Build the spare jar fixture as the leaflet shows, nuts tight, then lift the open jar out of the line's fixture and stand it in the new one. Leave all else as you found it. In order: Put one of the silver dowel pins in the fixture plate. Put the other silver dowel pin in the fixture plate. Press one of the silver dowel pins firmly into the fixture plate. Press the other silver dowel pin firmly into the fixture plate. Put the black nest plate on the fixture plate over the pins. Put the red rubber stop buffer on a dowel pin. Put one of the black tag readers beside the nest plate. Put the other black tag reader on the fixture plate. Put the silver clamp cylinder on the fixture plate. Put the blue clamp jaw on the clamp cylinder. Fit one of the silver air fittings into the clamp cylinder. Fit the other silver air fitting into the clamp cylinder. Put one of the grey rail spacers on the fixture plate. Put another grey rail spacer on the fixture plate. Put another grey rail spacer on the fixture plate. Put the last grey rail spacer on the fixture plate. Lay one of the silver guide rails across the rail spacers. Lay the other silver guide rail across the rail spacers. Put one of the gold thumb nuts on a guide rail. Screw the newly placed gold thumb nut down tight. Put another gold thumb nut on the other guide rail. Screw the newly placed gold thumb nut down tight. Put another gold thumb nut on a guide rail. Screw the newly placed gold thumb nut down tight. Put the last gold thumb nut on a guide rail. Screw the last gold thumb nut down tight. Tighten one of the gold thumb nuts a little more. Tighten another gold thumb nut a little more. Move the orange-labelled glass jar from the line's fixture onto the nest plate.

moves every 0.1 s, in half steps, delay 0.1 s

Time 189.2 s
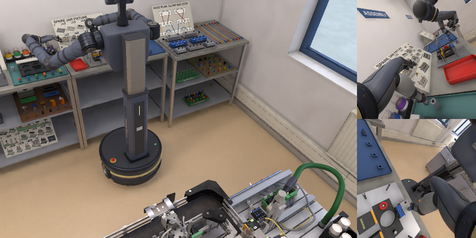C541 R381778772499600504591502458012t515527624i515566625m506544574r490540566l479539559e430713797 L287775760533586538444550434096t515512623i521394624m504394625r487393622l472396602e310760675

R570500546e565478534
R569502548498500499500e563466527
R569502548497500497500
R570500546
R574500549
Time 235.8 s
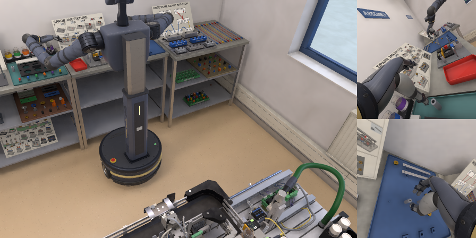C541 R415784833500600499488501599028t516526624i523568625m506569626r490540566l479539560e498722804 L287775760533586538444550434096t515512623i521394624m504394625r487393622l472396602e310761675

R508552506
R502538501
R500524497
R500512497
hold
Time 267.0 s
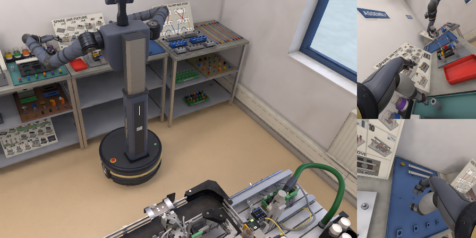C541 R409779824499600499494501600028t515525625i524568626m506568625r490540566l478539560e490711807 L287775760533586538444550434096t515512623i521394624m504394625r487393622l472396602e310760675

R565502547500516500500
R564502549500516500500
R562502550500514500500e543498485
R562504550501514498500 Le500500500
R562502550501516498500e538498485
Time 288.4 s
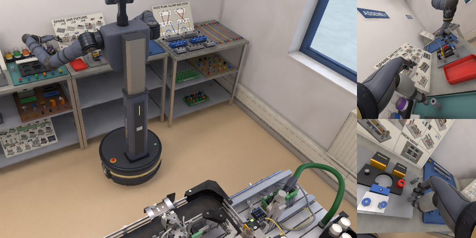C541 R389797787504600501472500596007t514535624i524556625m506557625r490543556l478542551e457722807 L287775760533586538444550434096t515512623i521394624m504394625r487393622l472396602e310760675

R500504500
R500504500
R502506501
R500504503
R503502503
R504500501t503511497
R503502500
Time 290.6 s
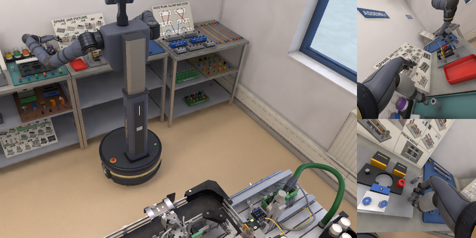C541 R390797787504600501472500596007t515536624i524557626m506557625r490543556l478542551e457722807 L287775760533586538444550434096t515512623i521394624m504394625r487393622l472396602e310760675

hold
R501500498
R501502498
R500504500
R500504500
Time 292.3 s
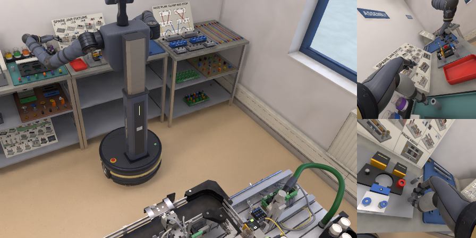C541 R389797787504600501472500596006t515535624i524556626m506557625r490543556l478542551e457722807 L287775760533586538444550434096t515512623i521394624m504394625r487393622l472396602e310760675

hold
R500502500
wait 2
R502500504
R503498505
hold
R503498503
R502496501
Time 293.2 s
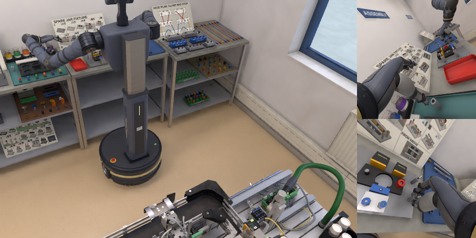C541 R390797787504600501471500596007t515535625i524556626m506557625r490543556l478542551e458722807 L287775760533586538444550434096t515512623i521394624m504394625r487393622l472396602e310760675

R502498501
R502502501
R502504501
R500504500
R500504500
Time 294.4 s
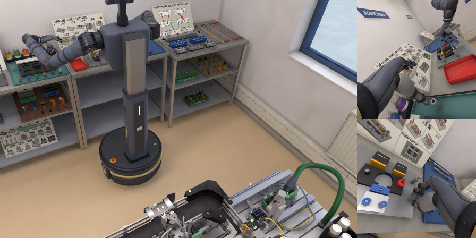C541 R390797787504600501472500596007t515535624i524556626m506557625r490543556l478542551e457722807 L287775760533586538444550434096t515512623i521394624m504394625r487393622l472396602e310760675

hold
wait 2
R500500500
hold
R502498501
hold
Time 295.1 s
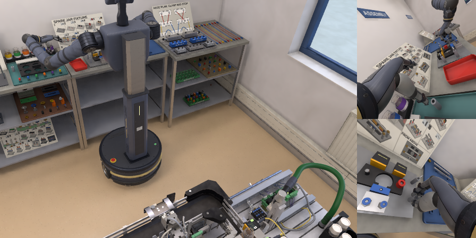C541 R390797787504600501472500596007t514535624i524556626m506557625r490543556l478542551e457722807 L287775760533586538444550434096t515512623i521394624m504394625r487393622l472396602e310760675

R500500500
R500502500
R502504501
R502506501
hold
R500506500
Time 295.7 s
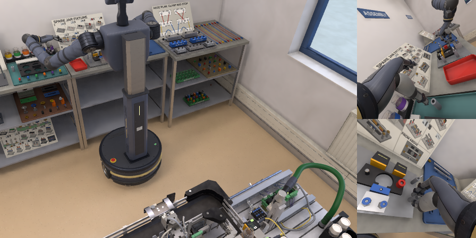C541 R389797787504600501472500596006t514535624i524556625m506557625r490543556l478542551e457722807 L287775760533586538444550434096t515512623i521394624m504394625r487393622l472396602e310760675

hold
R502504501
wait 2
R500502500
hold
R500504500
R502504501
R503502500t502510497
R500500500
R502500501
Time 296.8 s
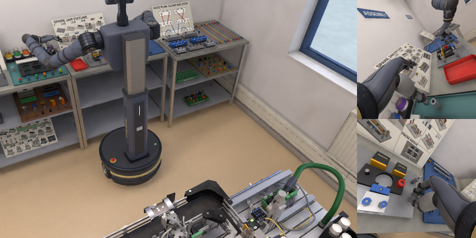C541 R389797787504600501472500596006t514535624i524556626m506557625r490543556l478542551e457722807 L287775760533586538444550434096t515512623i521394624m504394625r487393622l472396602e310760675

R502498501
hold
hold
Rt502507498i499496498m500499499
R502502501
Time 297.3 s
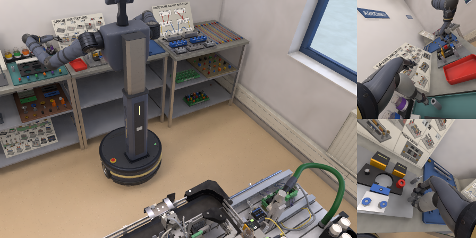C541 R389797787504600501472500596007t515535624i524556626m506557625r490543556l478542551e457722807 L287775760533586538444550434096t515512623i521394624m504394625r487393622l472396602e310760675

R500504500l501499501
R500504500r500500501
R500506500t501509498m500498500
Rt501510497i499495498r500500499
Rt501511497i499494498m500497499l500501499
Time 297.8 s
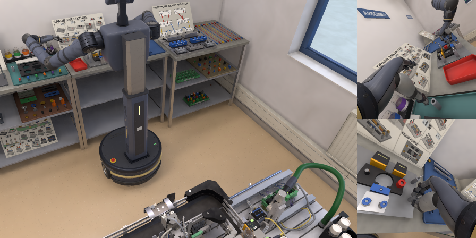C541 R389797787504600501472500596006t515535624i524556625m506557625r490543556l478541551e457722807 L287775760533586538444550434096t515512623i521394624m504394625r487393622l472396602e310760675

hold
R502504501
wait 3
R500502500
hold
R500504500
hold
R502502501
R500500503
hold
R502498501
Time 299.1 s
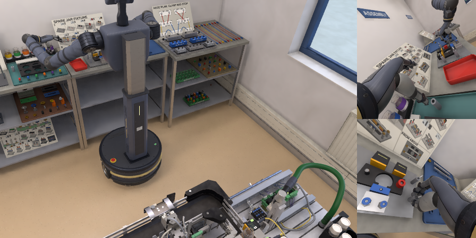C541 R389797787504600501472500596007t515535625i524556625m506557625r490543556l478542551e457722807 L287775760533586538444550434096t515512623i521394624m504394625r487393622l472396602e310760675

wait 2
R499502502
hold
R500504500
hold
R502504501
hold
R502500501
hold
R502502501
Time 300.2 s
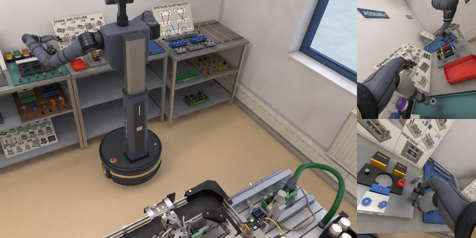C541 R389797787504600501472500596006t514535625i524556625m506557625r490543556l478542551e457722807 L287775760533586538444550434096t515512623i521394624m504394625r487393622l472396602e310760675

R501504498
hold
R500504500t503511496
R502504501
R503502500
R501500498
R500500500
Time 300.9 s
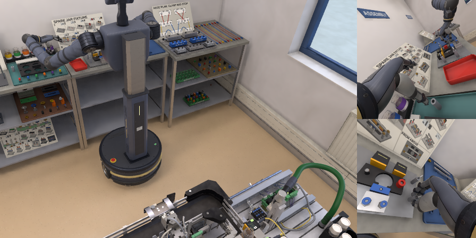C541 R390797787504600501472500596006t515536624i524557625m506558625r490543556l478542551e457722807 L287775760533586538444550434096t515512623i521394624m504394625r487393622l472396602e310760675

R500498500
Rt501507498i498496499m500498500
R500502500r500500501l500500501
hold
R500504500m500498499
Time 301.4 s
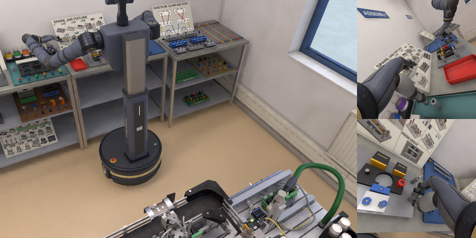C541 R390797787504600501472500596007t515535624i523557626m506558625r490543557l478542551e457722807 L287775760533586538444550434096t515512623i521394624m504394625r487393622l472396602e310760675

Rt501508498i499494498
R502502501t501509498m500497499
R500500500t501510497m500497499r500500499
Rl501500499
R499500502
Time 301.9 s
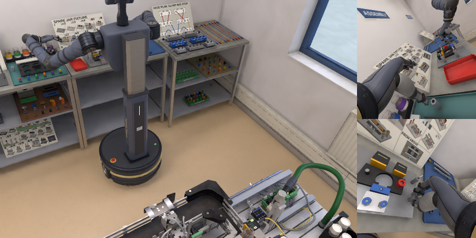C541 R389797787504600501472500596007t515536624i524557626m506558625r490543556l478542552e457722807 L287775760533586538444550434096t515512623i521394624m504394625r487393622l472396602e310760675

R499498502
hold
R499500502
R500502500
R500504500
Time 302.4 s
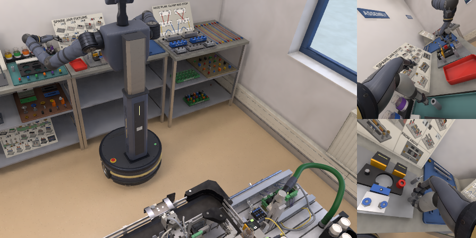C541 R389797787504600501472500596007t515535624i524557625m506557625r490543556l478542551e457722807 L287775760533586538444550434096t515512623i521394624m504394625r487393622l472396602e310760675

R499504502
R499506502
hold
hold
R499500502
hold
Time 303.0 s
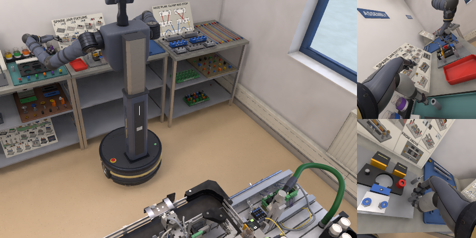C541 R389797787504600501472500596007t514535624i524556625m506557625r490543556l478542551e457722807 L287775760533586538444550434096t515512623i521394624m504394625r487393622l472396602e310760675

hold
hold
R500500500
hold
hold
hold
R500500500
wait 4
Rt501506498i499498499m500498499
Rt500499500i500499500m500499500
Rt500498500i500501500m500502500
Rt500497500i500503500m500503500
Rt500497500i500504500m500505500
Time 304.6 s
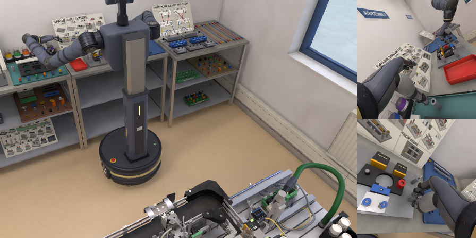C541 R389797787504600501472500596010t514533624i524557626m506558625r490543556l478542551e457722807 L287775760533586538444550434096t515512623i521394624m504394625r487393622l472396602e310760675

Rt500493500i500510500m500509500r500499502l500499501
Rt501493500i500510500m500509500r500499504l501497503
Rm500506500l501498505
Rr500499507l500499504
Rr500499505l500500502
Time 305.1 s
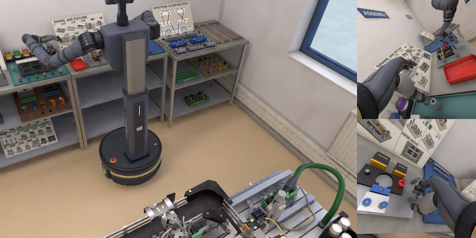C541 R389797787504600501472500596028t515525624i524569625m506569625r490542560l479539554e457722807 L287775760533586538444550434096t515512623i521394624m504394625r487393622l472396602e310760675

Rr500499505l500500503
Rr500500502
Rr500500502l500500503
hold
hold
R499486502
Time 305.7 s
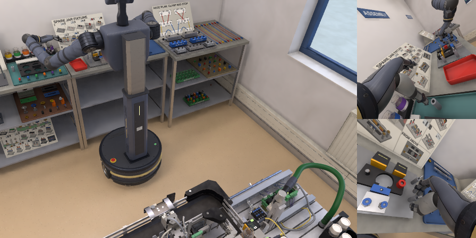C541 R389797787504600501472500596029t515525624i524569625m506569625r490541566l478539559e457722807 L287775760533586538444550434096t515512623i521394624m504394625r487393622l472396602e310760675

R500470503
R500446503
R502428507
R508436519500498500500
R512456536500496500500
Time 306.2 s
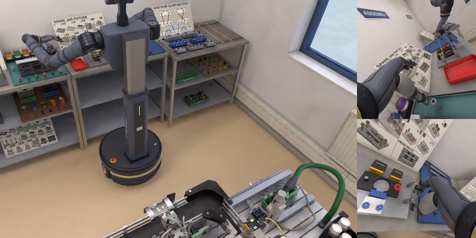C541 R389784789504600501471500596029t515525624i524569625m506569625r490541566l478539559e461713808 L287775760533586538444550434096t515512623i521394624m504394625r487393622l472396602e310760675

R516480557500494500500
R518496573499494502500
R520502580499492502500
R521502579499492502500
R521502579500494503500
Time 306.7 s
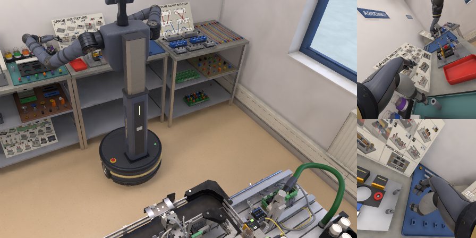C541 R394781806503600500465501594029t515525624i524569625m506569625r490541566l478539559e477710809 L287775760533586538444550434096t515512623i521394624m504394625r487393622l472396602e310760675

R521502579502494501500
R518502579500492500500
R516502579499492502500
R520502580500492503500
R521500579500492503500
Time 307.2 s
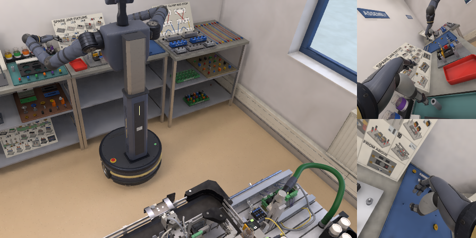C541 R399781829502600500459501591029t515525624i524569625m506569625r490541566l478539559e488710807 L287775760533586538444550434096t515512623i521394624m504394625r487393622l472396602e310760675

R523498577500494503500
R521498576502494501500
R523500577500492500500
R524500578499492502500
R523502583500492503500
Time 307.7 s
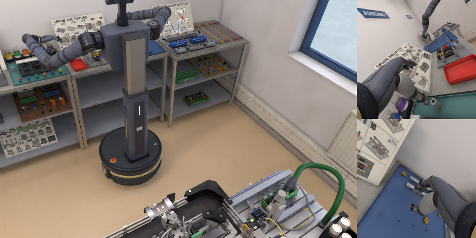C541 R406781850501600500452501588029t515525624i524569625m506569625r490541566l478539559e492711806 L287775760533586538444550434096t515512623i521394624m504394625r487393622l472396602e310760675

R523504583502494501500
R521512579502494501500e482504503
R521524573502494501500
R518540561
R515556548500500500500
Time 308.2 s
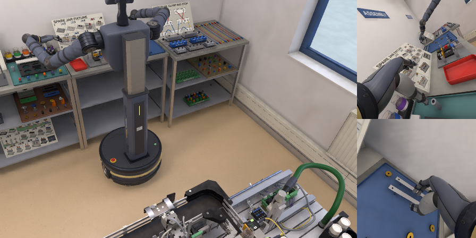C541 R412786872500600500447500585029t515525624i524569625m506569625r490541566l478539559e487715807 L287775760533586538444550434096t515512623i521394624m504394625r487393622l472396602e310760675

R509560530
R503556513
R497544503
R497528500
R498514499
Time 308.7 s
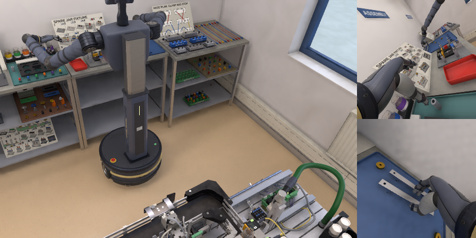C541 R413800877500600499447501585029t515525624i524569625m506569625r490541566l478539559e482722808 L287775760533586538444550434096t515512623i521394624m504394625r487393622l472396602e310760675

hold
hold
hold
R500502500
R501504498
R501508498
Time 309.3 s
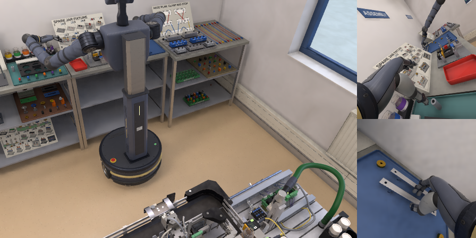C541 R413801877500600500447500585029t515525624i524569625m506569625r490541566l478539559e481723808 L287775760533586538444550434096t515512623i521394624m504394625r487393622l472396602e310760675

R501510498
R500510500
R500510500
R498508499
R500506500
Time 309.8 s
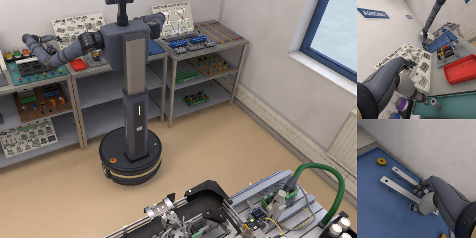C541 R413804877500600500447500585029t515525624i524569625m506569625r490541566l478539559e481724808 L287775760533586538444550434096t515512623i521394624m504394625r487393622l472396602e310760675

hold
R500502500
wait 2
Rt500501500i500499500m500499500
Rt500505500i500495500m500495500
hold
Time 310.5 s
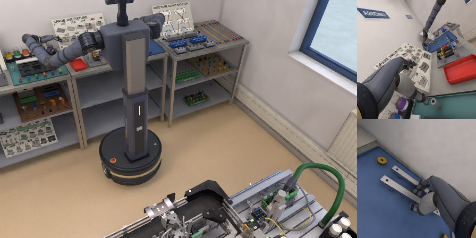C541 R413805877500600500447500585028t515525624i524569625m506568625r490541566l478539559e480725808 L287775760533586538444550434096t515512623i521394624m504394625r487393622l472396602e310760675

Rt500505500i500495500m500495500
Rt500504500i500495500m500495500
Rt500504500i500495500m500495500
Rt500504500i500495500m500495500
Rt500502499i500499499m500499499
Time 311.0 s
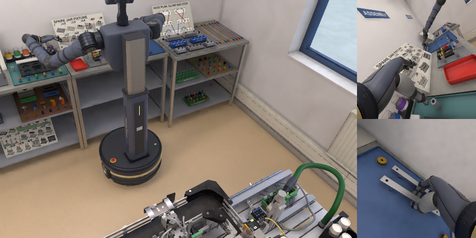C541 R413805877500600500447500585016t515531625i524561626m506561626r490541566l478539559e480725808 L287775760533586538444550434096t515512623i521394624m504394625r487393622l472396602e310760675

Rt501512496i499495498m500495497r500500498l501500499
Rt502521492i498491496m500491495r500500497l501500497
Rt502526490i498488496m499488495
Rt502524491r500500497
Ri498487496m499488495r500500497l500500498
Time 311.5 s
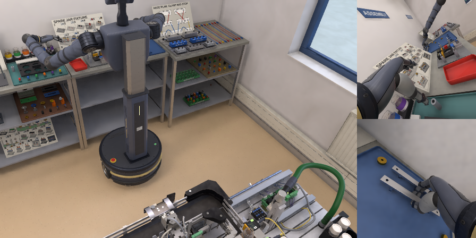C541 R413805877500600500447500585012t515533624i524561625m506561625r490540563l479539556e480725808 L287775760533586538444550434096t515512623i521394624m504394625r487393622l472396602e310760675

Rl500500498
Rr500500497l500501498
hold
Rr500501497l500501498
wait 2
R501486498r500501498l500501498
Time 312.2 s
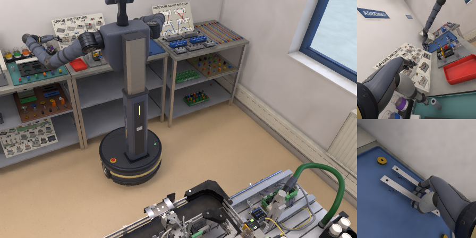C541 R413805877500600500447500585012t515533624i523560625m506560625r490541558l479541553e480725808 L287775760533586538444550434096t515512623i521394624m504394625r487393622l472396602e310760675

R501468498
R503450497
R503440490r499501499
R510446475
R517456460
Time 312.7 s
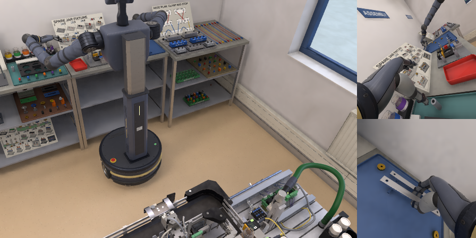C541 R414793875500600500447500585012t515533624i523560625m506560625r490542556l478542551e487718807 L287775760533586538444550434096t515512623i521394624m504394625r487393622l472396602e310760675

R521466448
R522470441
R522470438
R520468437
R519472435
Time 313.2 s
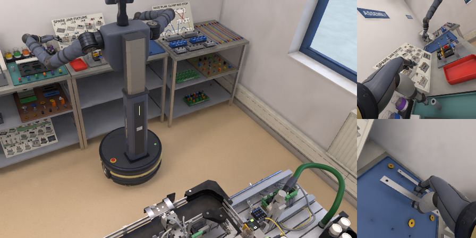C541 R420784859500600500447500585012t515533624i523560625m506560625r490543556l478542551e502712803 L287775760533586538444550434096t515512623i521394624m504394625r487393622l472396602e310760675

R517476434e539484483
R506480435
R493484438
R479490440
R471492441
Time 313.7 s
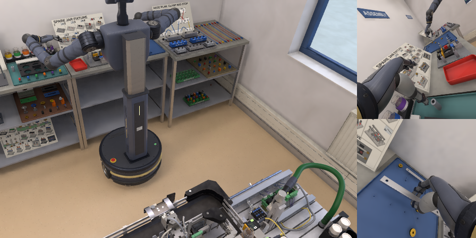C541 R420779841500600500447500585012t515533624i523560625m506560625r490543556l478542551e509710800 L287775760533586538444550434096t515512623i521394624m504394625r487393622l472396602e310760675

R466496440
R466498440
R465498438
R462496439e466494514
R455496441
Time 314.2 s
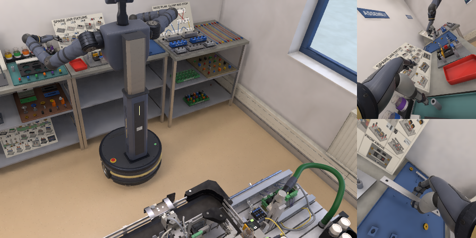C541 R410778824500600500447500585012t515533624i523560625m506560625r490543556l478542551e502710803 L287775760533586538444550434096t515512623i521394624m504394625r487393622l472396602e310760675

R449496446
R444498455
R442498461
R442498461
R441498458
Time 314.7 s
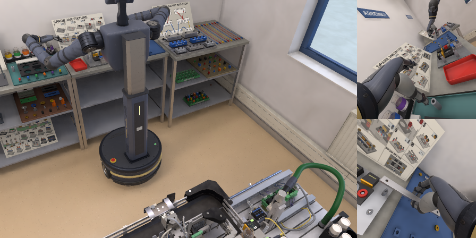C541 R395777811500600500447500585012t515533624i523560625m506560625r490543556l478542551e485710808 L287775760533586538444550434096t515512623i521394624m504394625r487393622l472396602e310760675

R441502458e430498508
R440504457
R439504458
R439502461
R440502459
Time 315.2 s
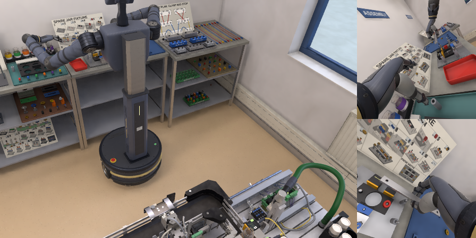C541 R378778800500600500447500585012t515533624i523560625m506560625r490543556l478542551e465711808 L287775760533586538444550434096t515512623i521394624m504394625r487393622l472396602e310761675

R440502459
R440504462
R445508466
R457516473
R471524482
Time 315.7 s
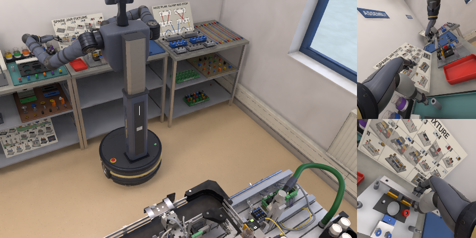C541 R362781790500600500447501585012t515533624i523560625m506560625r490543556l478542551e447714805 L287775760533586538444550434096t515512623i521394624m504394625r487393622l472396602e310761675

R483526489
R492520494
R497510497
hold
hold
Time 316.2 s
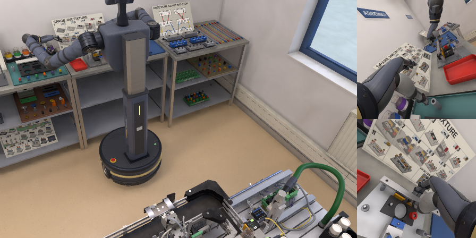C541 R360785789500600500447500585012t515533624i523560625m506560625r490543556l478542551e443717803 L287775760533586538444550434096t515512623i521394624m504394625r487393622l472396602e310761675

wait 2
R500500500500500503500
R500502500
R500504500500498503500
R499502502
R500502503
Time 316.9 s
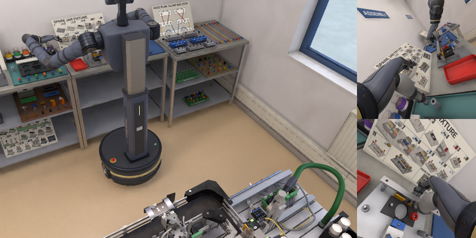C541 R359786789498600500446499584012t515533624i523560625m506560625r490543556l478542551e444717804 L287775760533586538444550434096t515512623i521394624m504394625r487393622l472396602e310761675

hold
R500502500
R500502500
R500504500
hold
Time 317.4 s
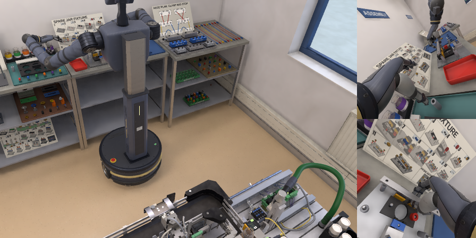C541 R359787789498600500446499584012t515533624i523560625m506560625r490543556l478542551e444718804 L287775760533586538444550434096t515512623i521394624m504394625r487393622l472396602e310761675

R501504498
hold
R500502500
R500502500
hold
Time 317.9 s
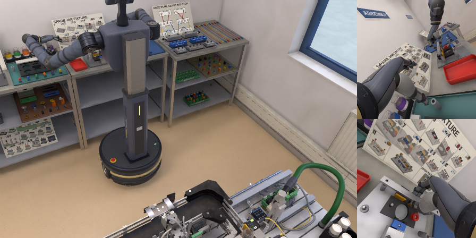C541 R359788789498600500446499584012t515533624i523560625m506560625r490543556l478542551e444718804 L287775760533586538444550434096t515512623i521394624m504394625r487393622l472396602e310761675

hold
hold
R500500500
R501504498
R501508498
R502508501
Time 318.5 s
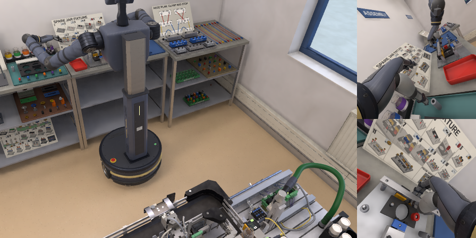C541 R359789789498600500446499584012t515533624i523560625m506560625r490543556l478542551e444719804 L287775760533586538444550434096t515512623i521394624m504394625r487393622l472396602e310761675

R502506501
R500508500502502501500
R500510500
R501508498500500500500
R501506498
